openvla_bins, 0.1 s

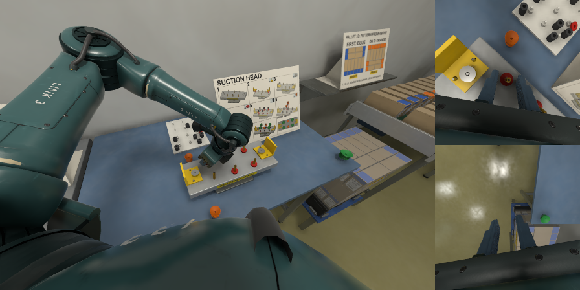R 480 4 242, 0 69 72, -58 -59 57, 29. L -36 47 504, -39 39 83, 60 -58 55, 32. Base. Head 15 46. Camera 1339, 0 -69 -72

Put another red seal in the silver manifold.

128 128 128 128 128 128 67 121 120 133 128 127 116 73 128 128 128 128 128
